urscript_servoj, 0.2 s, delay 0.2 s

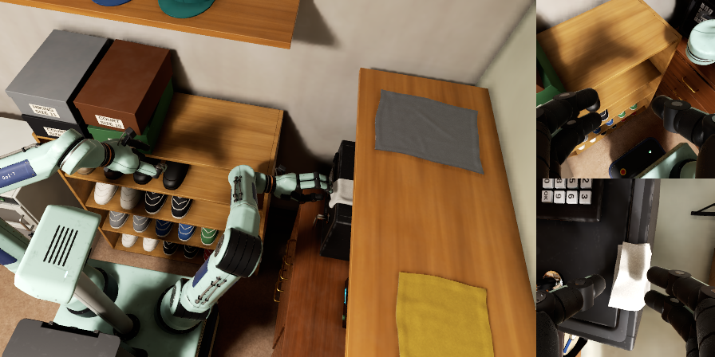R joints -6 -1 -9 126 -133 98 93, 458 -583 288, 20 -95 -25, 5 -24 97, 46, tips 0 -35 177, 15 33 178, -15 33 178. L joints -62 -1 8 91 -58 91 100, 348 -56 472, 56 -32 -77, -50 -87 0, 59, tips 0 42 177, 15 -40 178, -15 -40 178. Torso joints 403. Camera -247 -433 1398, 54 3 -84, 16 -98 7
servoj([-0.1042, -0.0111, -0.1537, 2.2066, -2.3185, 1.7134, 1.6282]) # right
rq_move(178) # right
set_thumb([0.000, -0.035, 0.177]) # right
set_index([0.015, 0.033, 0.178]) # right
set_middle([-0.015, 0.033, 0.178]) # right
servoj([-1.0808, -0.0124, 0.1358, 1.5903, -1.0204, 1.5931, 1.7520]) # left
rq_move(156) # left
set_thumb([0.000, 0.042, 0.177]) # left
set_index([0.015, -0.040, 0.178]) # left
set_middle([-0.015, -0.040, 0.178]) # left
set_torso([0.403])

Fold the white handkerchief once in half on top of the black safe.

servoj([-0.0760, -0.0028, -0.1813, 2.1867, -2.3226, 1.6499, 1.6545]) # right
rq_move(162) # right
set_thumb([0.000, -0.039, 0.177]) # right
set_index([0.015, 0.038, 0.178]) # right
set_middle([-0.015, 0.038, 0.178]) # right
rq_move(155) # left
set_index([0.015, -0.041, 0.178]) # left
